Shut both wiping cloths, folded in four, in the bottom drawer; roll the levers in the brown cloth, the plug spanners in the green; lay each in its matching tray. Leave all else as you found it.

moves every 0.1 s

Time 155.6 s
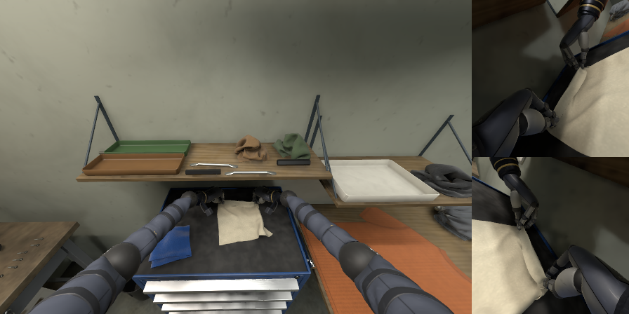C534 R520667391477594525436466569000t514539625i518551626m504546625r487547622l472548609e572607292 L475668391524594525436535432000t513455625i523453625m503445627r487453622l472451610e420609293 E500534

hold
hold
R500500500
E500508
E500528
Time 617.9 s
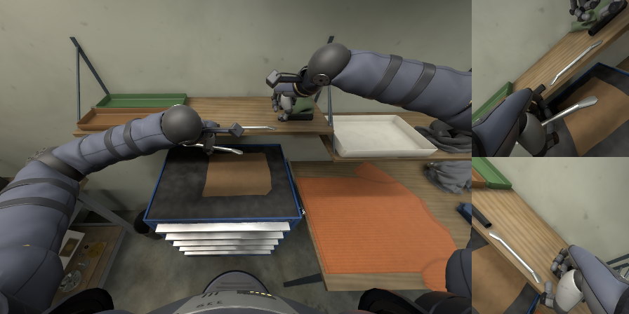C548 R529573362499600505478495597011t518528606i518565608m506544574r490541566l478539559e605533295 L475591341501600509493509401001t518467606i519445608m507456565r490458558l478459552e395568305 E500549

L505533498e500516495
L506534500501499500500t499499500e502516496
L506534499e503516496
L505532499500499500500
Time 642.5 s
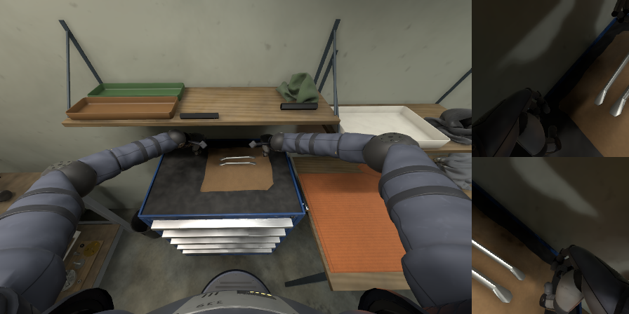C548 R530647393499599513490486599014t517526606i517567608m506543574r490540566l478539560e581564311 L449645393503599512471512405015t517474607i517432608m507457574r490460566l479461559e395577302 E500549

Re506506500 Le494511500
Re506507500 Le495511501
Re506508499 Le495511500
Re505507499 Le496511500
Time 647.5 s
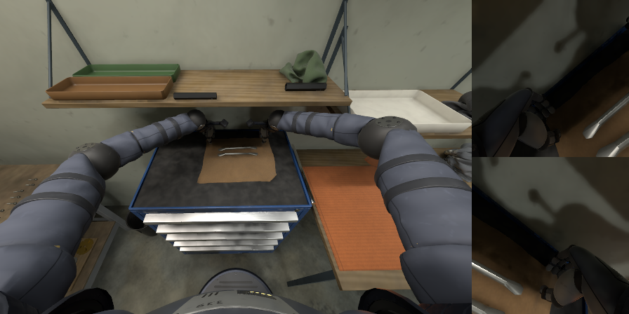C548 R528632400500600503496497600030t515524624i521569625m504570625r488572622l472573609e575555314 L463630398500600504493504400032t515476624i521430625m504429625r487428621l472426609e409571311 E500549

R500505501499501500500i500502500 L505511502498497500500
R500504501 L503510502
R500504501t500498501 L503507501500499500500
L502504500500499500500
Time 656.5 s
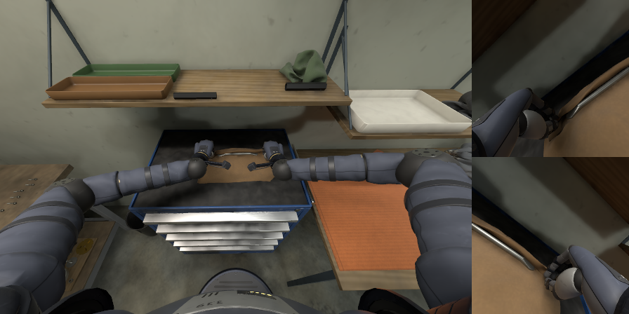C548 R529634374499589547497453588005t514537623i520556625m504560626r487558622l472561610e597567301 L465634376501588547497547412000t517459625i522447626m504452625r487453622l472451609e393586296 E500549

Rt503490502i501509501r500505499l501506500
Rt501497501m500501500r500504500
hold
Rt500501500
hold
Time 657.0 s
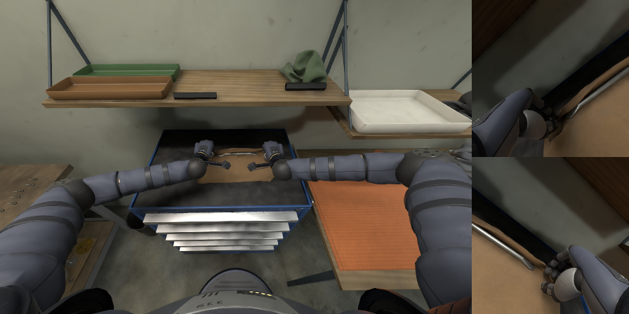C548 R529634374499588547497453588015t515532625i521562626m504562625r487562622l473564610e597567301 L465634376501588547497547412000t517459625i522447626m504452625r487453622l472451609e393586296 E500549

R500498500
R500494500e501493501
R500489502498500501500e502489501
R500485503497499501500e503486501
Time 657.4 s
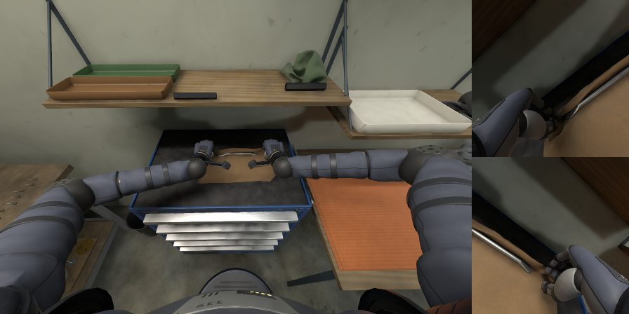C548 R529631375498589545498455589015t515532624i521562626m504562625r487562622l473564610e597565302 L465634376501588547497547412000t517459625i522447626m504452625r487453622l472451609e393586296 E500549

R500482506496498500500
R499482511495496499500
R497483516495494500500
R495487519495494500500
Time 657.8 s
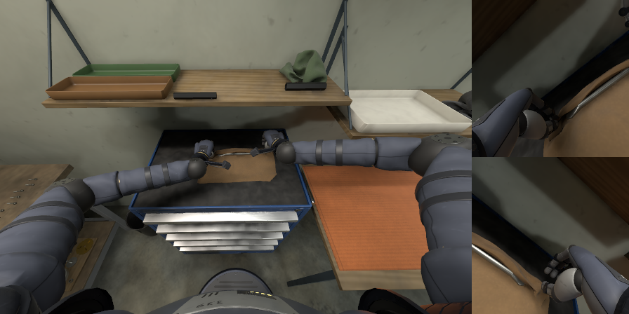C548 R528623380496592539491461592015t515532624i521562626m504562625r487562622l473564610e598558303 L465634376501588547497547412000t517459625i522447626m504452625r487453622l472451609e393586296 E500549

R493491521495494499500
R492495520495493499500
R491498519495493499500e485487510
R488499518496493499500
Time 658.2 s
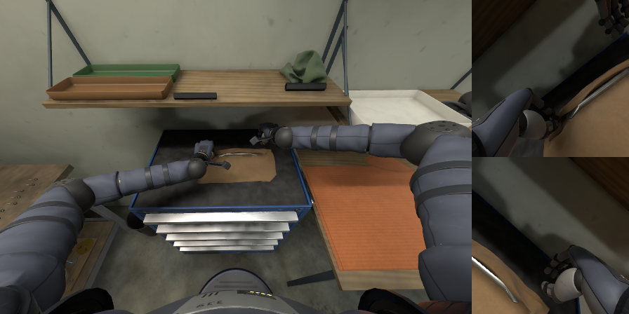C548 R524622388494595531481469593015t515532624i521562626m504562625r487562622l473564610e593553306 L465634376501588547497547412000t517459625i522447626m504452625r487453622l472451609e393586296 E500549

R487500517496494499500
R487501515496494499500
R488500513497495499500
R490501510498496500500
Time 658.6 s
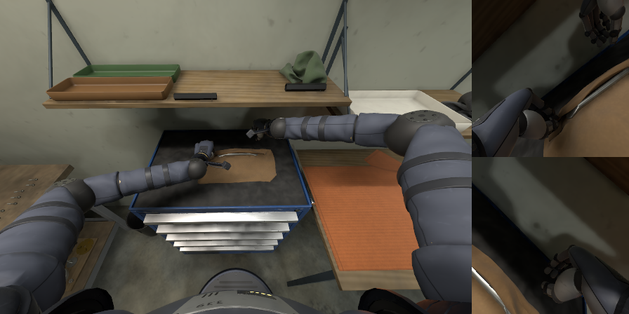C548 R518623394493597525473474593015t515532624i521562626m504562625r487562622l473564610e585549311 L465635376501588547497547412000t517459625i522447626m504452625r487453622l472451609e393586295 E500549

R494502507498497500500
R497500504
R500499501
hold
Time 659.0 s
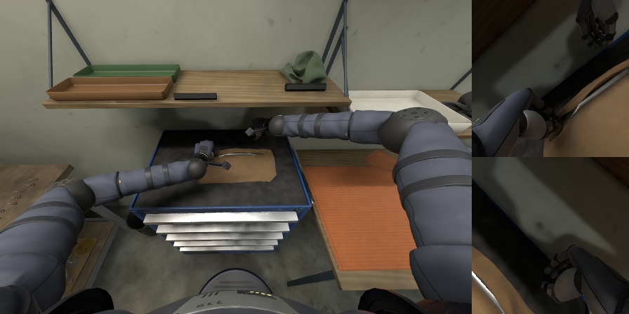C548 R517623396492597524471475593015t515532624i521562626m504562625r487562622l473564610e582549312 L465635376501588547497547412000t517459625i522447626m504452625r487453622l472451609e393586296 E500549

hold
hold
Rt500494500i500506500m500506500r500506500l500507500 Lt501479491i498514495m500504498l500499501
Rt500485500i500515500m500513500r500510500l500514500 Lt500488495i498506497m500498499r500495500l499495501
Rt500480500i500520500m500516500r500516500l499517500 Lt499502499i499494500m500491500r500493500l499489501
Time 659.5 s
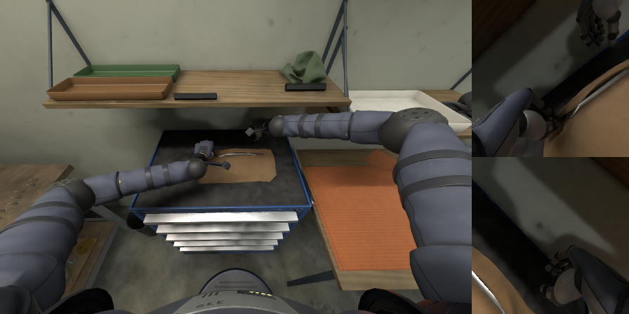C548 R517623396492597524471475593034t515523625i521572626m504571626r487570622l473574610e582549312 L465635376501588547497547412000t516459624i521446626m504450624r487450622l472448610e393586296 E500549

Rm500515500l500515499 Lt498508500i499490500m500488500r500489500l500484501
Rr500511500 Lt499510500i500490500m500488501r500493499l501490500
Lt499510501i500495499m500494501r500492500
Rl500501500 Lt500505500i500500499
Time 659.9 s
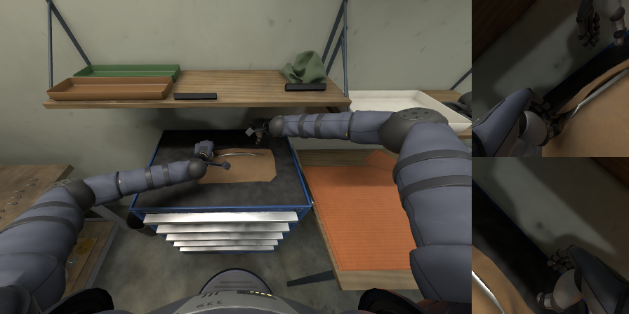C548 R517623396492597524471475593056t515511624i521583626m504583626r487583622l473585609e582549312 L465634376501588547497547412015t515468624i521437626m504438625r487440621l472436610e393586296 E500549

hold
Lm500501500
Lt499502501
L500498500t499503501r500501500
L499493500499500500500t500497499i500502499m500502499r500506500l500506499
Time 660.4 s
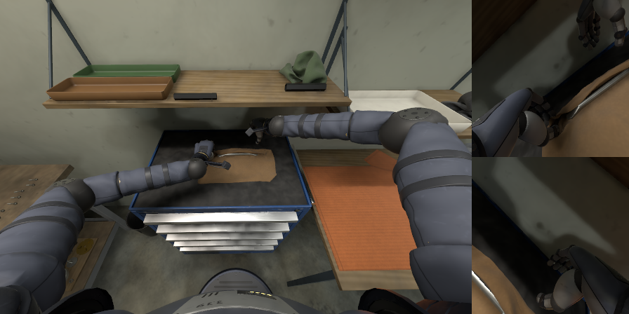C548 R517623396492597524471475593057t515511624i521583626m504583626r487583622l473586609e582549312 L465634376501589546497547412016t515469624i521439625m504439625r487438622l472436610e393586296 E500549

L498488500498501500500t501491498i500505499m500503499
L496483500497502500500r500505500
R498500499 L492481499496503500500
R494499498499502500500 L486482497495504500500t499506502i500496501m500497501r500497500l500497500
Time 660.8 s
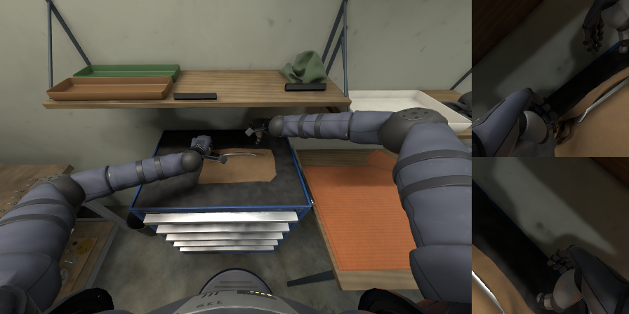C548 R517623396492597524472475593057t515511624i521583626m504583626r487583622l473586609e582549312 L463628376502590543495543410003t516461623i521443624m504441624r487444622l472442609e390582296 E500549

R490500496498503500500 L481485497494506500500r500494500l500494500e479478494
R486500495498504499500e488496504 L477490497494507500500e478478491
R484501494497505499500 L475493497495507501500e479481488
R483501494496506499500 L475496496496507501500t500501500e480484486
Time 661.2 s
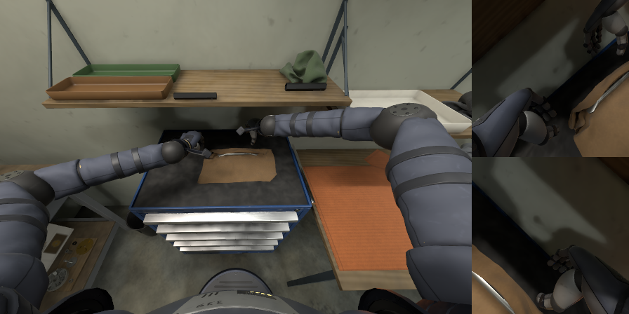C548 R511623393495598520478479595057t515511624i521583626m504583626r487583622l473586609e577547314 L453623374505594534485535407014t515468625i521439625m504438625r487438622l472436609e381573292 E500549

R484503493496506499500 L475499495496506500500
R483502493496506499500 L477500495497505500500
R483503492496506499500 L480500496498504500500
R484503492496506499500 L484500497498504500500
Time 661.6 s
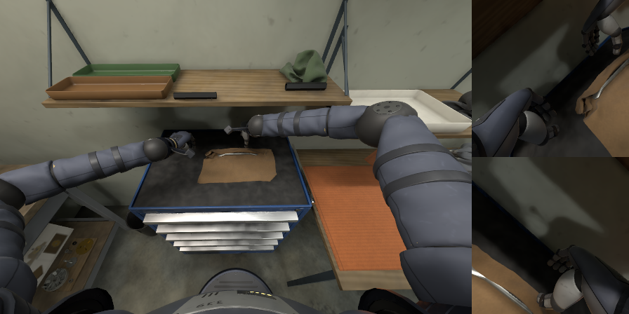C548 R504624390498599514487485598057t515511624i521583626m504583626r487583622l473586609e570547316 L444622372507595530478531408015t515468625i521439625m504438625r487438622l472436609e374568286 E500549

R486503492496506499500 L489500499
R487504492496506499500 L495500500
R488506491495506500500e484500503 L499500500
R489509490495505500500
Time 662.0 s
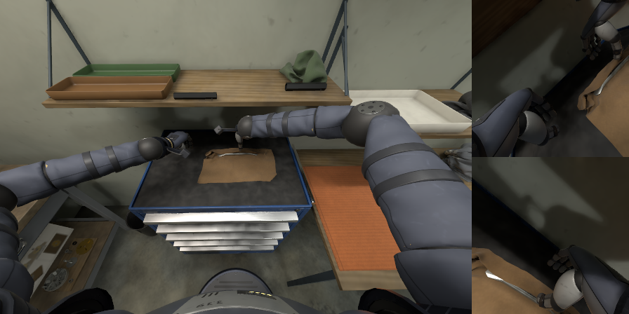C548 R498627386499600508495492600057t515511624i521583626m504583626r487583622l473586609e563548317 L442623372508595529476530408015t515468625i521439625m504438625r487438622l472436609e372567284 E500549

R490511491495504499500
R492513492495503499500
R494513493496503500500
R496512495
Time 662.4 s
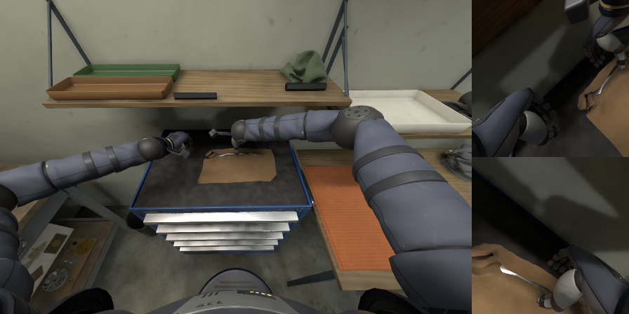C548 R495632382500600501500499600057t515511624i521583626m504583626r487583622l473586609e559551318 L442623372508595529477530408015t515468625i521439625m504438625r487438622l472436609e372567284 E500549

R497508497499501500500
hold
R500500499499500500500
hold
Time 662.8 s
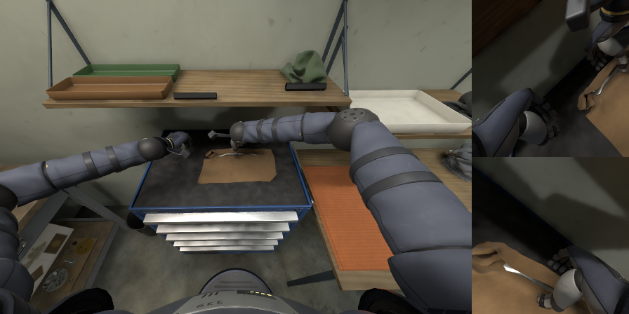C548 R494634382500600500501500600057t515511624i521583626m504583626r487583622l473586609e558552318 L442623372508595529477530408015t515468625i521439625m504438625r487438622l472436609e372567284 E500549

hold
R500500500
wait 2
R500501498
R500501496
R501501494
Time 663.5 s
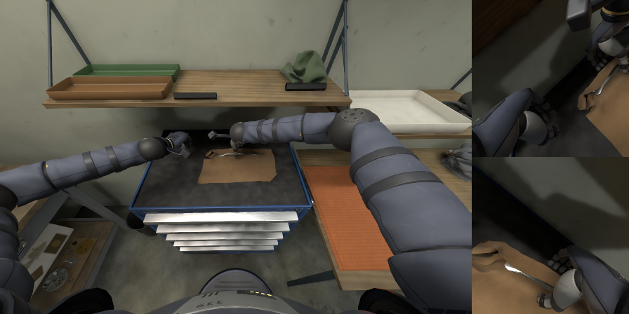C548 R494634381500600500501500600057t515511624i521583626m504583626r487583622l473586609e558553318 L442623372508595529476530408015t515468625i521439625m504438625r487438622l472436609e372567284 E500549

R501501493
R501501492
R500501491
R500500491e502496500
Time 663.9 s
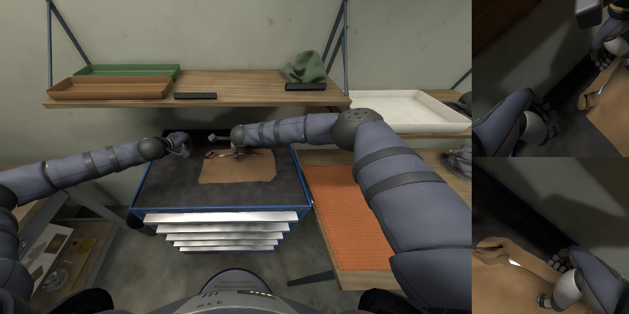C548 R495634378500600500501500600057t515511624i521583626m504583625r487583622l473586609e559552318 L442623372508595529476530408015t515468625i521439625m504438625r487438622l472436609e372567284 E500549

R500498491e502494500
R500497492500500500500
R500496493
R500494494
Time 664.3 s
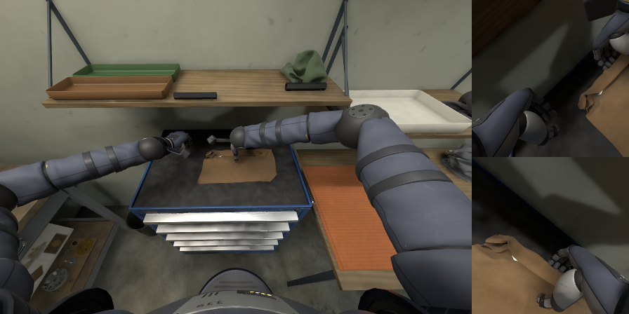C548 R494633374500600501501499600058t515511624i521583626m504584626r487583622l473586609e561550318 L442623372508595529476530408015t515468625i521439625m504438625r487438622l472436609e372567284 E500549

R500494495
R500495496
R500497498
hold
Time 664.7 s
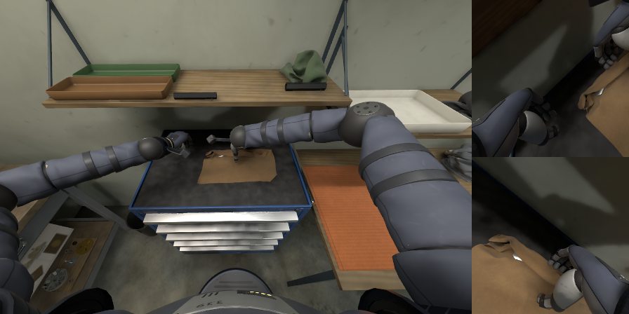C548 R494631373500600501501499600057t515511624i521583626m504583626r487583622l473586609e562549317 L442623372508595529476530408015t515468625i521439625m504438625r487438622l472436609e372567284 E500549

hold
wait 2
R500500499500500501500
hold
R501501499500500502500
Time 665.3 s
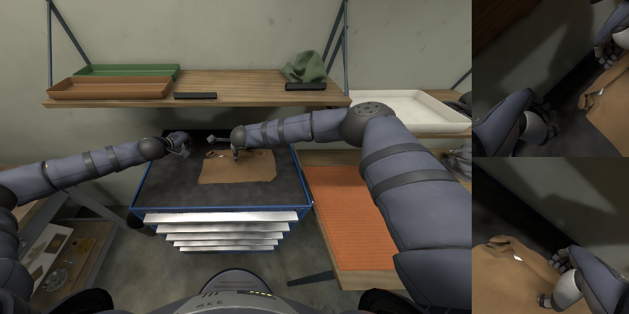C548 R494631373499600500501500600057t515511624i521583626m504583626r487583622l473586609e562549317 L442623372508595529477530408015t515468625i521439625m504438625r487438622l472436609e372567284 E500549

R501501499500500502500
R501502499500500502500
R501501499500500503500
R501501499500500503500
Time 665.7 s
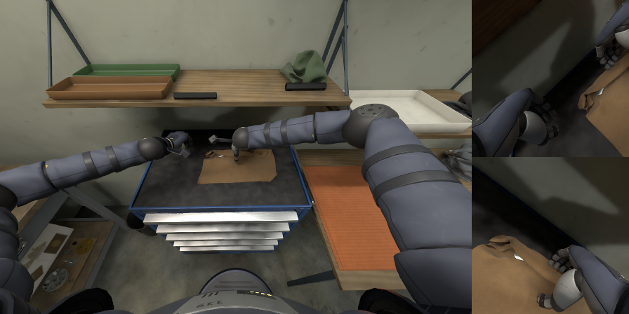C548 R495632372495600500501500600057t515511624i521583626m504583626r487583622l473586609e564550317 L442623372508595529477530408015t515468625i521439625m504438625r487438622l472436609e372567284 E500549

R500501499500500502500
R500501499500500502500
R500501499500500502500
R500501499500500502500
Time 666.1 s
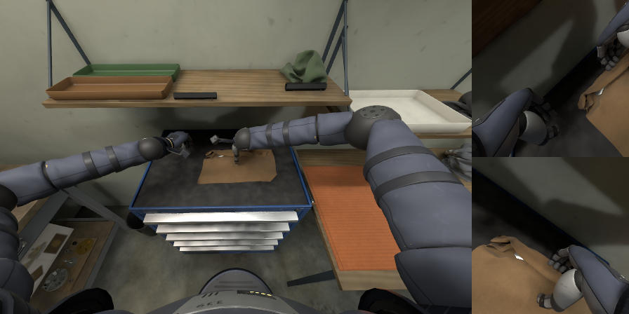C548 R494632372492600500501500600057t515511624i521583626m504583626r487583622l473586609e566550317 L442623372508595529476530408015t515468625i521439625m504438625r487438622l472436609e372567284 E500549

R500500500500500502500
hold
hold
R500500499
hold
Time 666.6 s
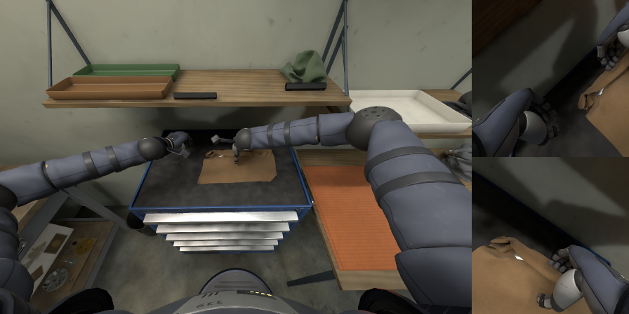C548 R494632372491600500501500600057t515511624i521583626m504583626r487583622l473586609e566551317 L442623372508595529476530408015t515468625i521439625m504438625r487438622l472436609e372567284 E500549

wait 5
R500501500
hold
R500501500
hold
hold
R500501499
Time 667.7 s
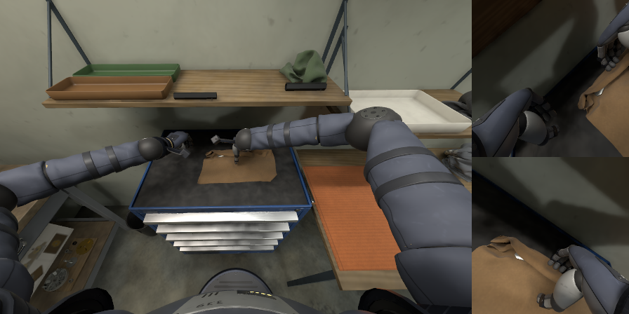C548 R494633372491600501501500600057t515511624i521583626m504583625r487583622l473586609e566551317 L442623372508595529477530408015t515468625i521439625m504438625r487438622l472436609e372567284 E500549

R500501498
R500501496
R500501494m500501500
R500500494
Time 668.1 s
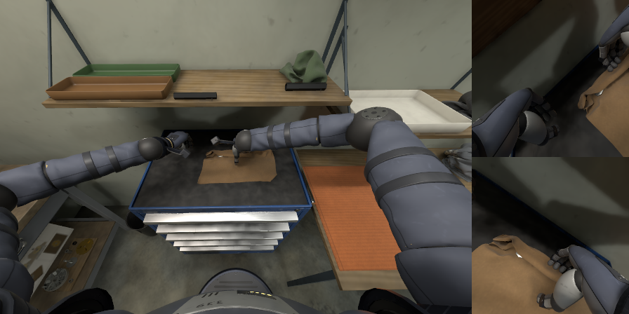C548 R494633370491600501501500600057t515511624i521583626m504583625r487583622l473586609e567551316 L442623372508595529477530408015t515468625i521439625m504438625r487438622l472436609e372567284 E500549

R500500493
R500501493
R501501493m501498500
R501501494
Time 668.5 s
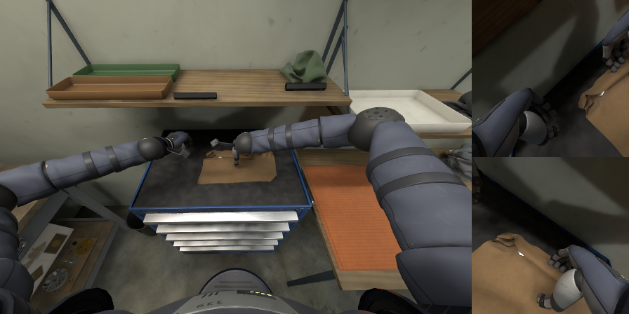C548 R494633368491600501501499600058t515511624i521583626m504585625r487583622l473586609e568551316 L442623372508595529476530408015t515468625i521439625m504438625r487438622l472436609e372567284 E500549

R500501496
R500501497m500497500
hold
R500500499499500501500
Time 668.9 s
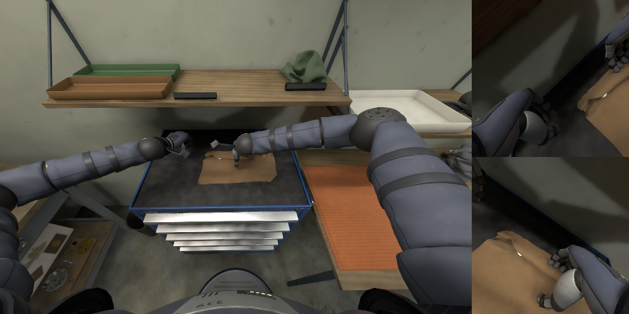C548 R495633366491600501501499600058t515511624i521583626m505584625r487583622l473586609e568551316 L442623372508595529477530408015t515468625i521439625m504438625r487438622l472436609e372567284 E500549

Rm499497500
Rm499497500
hold
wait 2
R501498500t500496500i500504500m500502500r500504500l500502501
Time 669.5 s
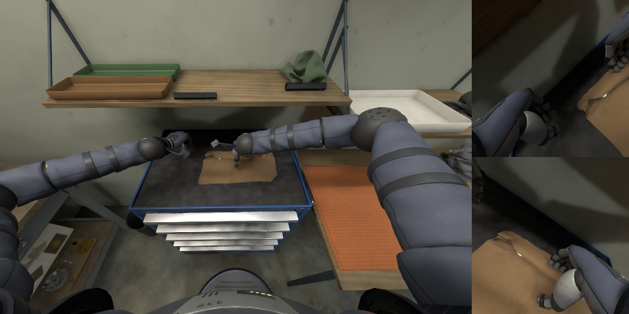C548 R494633366490600500501500600057t515511624i521583626m504583625r487583622l473586609e569551316 L442623372508595529477530408015t515468625i521439625m504438625r487438622l472436609e372567284 E500549

R501495501500499500500m500503500
R501492503m500504500
R502490505500499500500l500501499
R502493509499499500500
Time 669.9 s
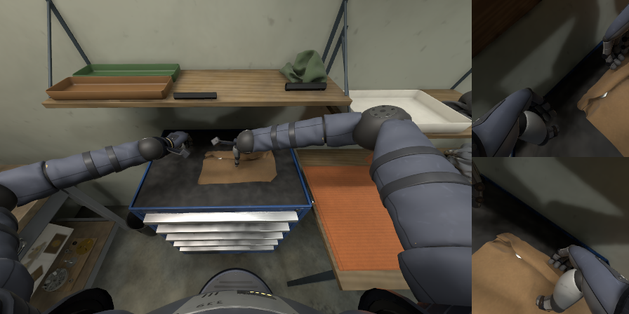C548 R495630367490600500499500600064t515507624i521587626m504587625r487587622l472587610e570549316 L442623372508595529476530408015t515468625i521439625m504438625r487438622l472436609e372567284 E500549

R500498513
R499501514498499500500l500504499
R499502513
R500504511499500500500l499503499
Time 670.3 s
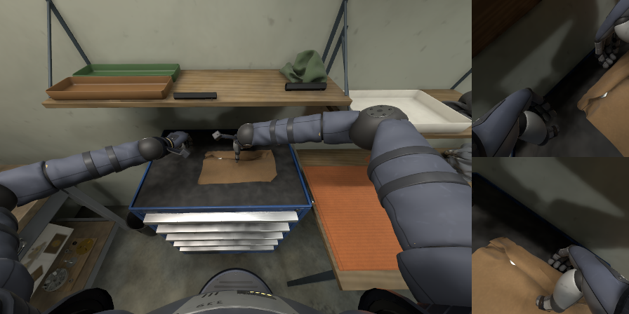C548 R495630373490599497498502600065t515507624i521587626m504587625r487587622l473589609e568550316 L442623372508595529477530408015t515468625i521439625m504438625r487438622l472436609e372567284 E500549

R501508507
R501510504
R500511501e495503501
R500509500e496503501
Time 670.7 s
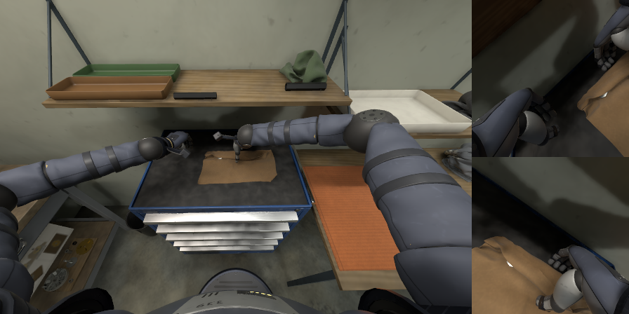C548 R495634375490599497498503600065t515507624i521587626m504587625r487587622l472589609e566552317 L442623372508595529476530408015t515468625i521439625m504438625r487438622l472436609e372567284 E500549

R500506501
R501504500
hold
hold
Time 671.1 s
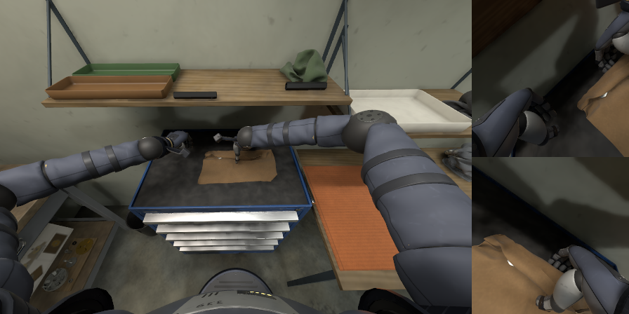C548 R495635375490599497498503600065t515507624i521587626m504587625r487587622l472589609e566553317 L442622372508595529476530408015t515468625i521439625m504438625r487438622l472436609e372566284 E500549

R500501500
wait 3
Rm501501501
hold
hold
R500501500499499500500
hold
hold
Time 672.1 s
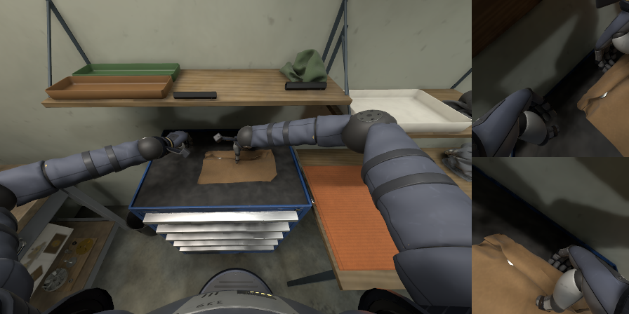C548 R495635375491600497498503600065t515507624i521587626m504587625r487587622l472589609e565553317 L442622372508595529476530408015t515468625i521439625m504438625r487438622l472436609e372566284 E500549

Rt500504500i500497500m500496500r500496500l500495500
R500500499500500500500t500505500i500496500m500495500r500495500
Ri500496500r500495500l500495500
R500500499501500500500t500504500i500496500m500495500r500495500l500495500
